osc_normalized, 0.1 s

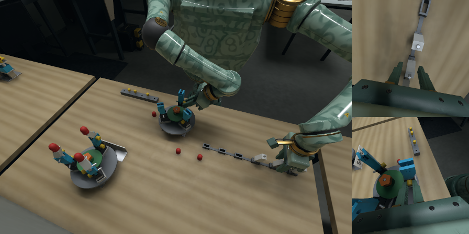R 357 -25 97, 1 -70 -71, -100 -1 0, 12. L 480 372 45, 0 0 -100, -100 -1 0, 40. Base. Camera 825 109 615, -58 -23 -79, -35 94 -2

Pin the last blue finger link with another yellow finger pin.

[-0.001, 0.007, 0.000, 0.005, 0.000, 0.003, 1.00, 0.000, 0.000, 0.000, 0.000, 0.000, 0.000, 0.28, 0.000, 0.000, 0.000]
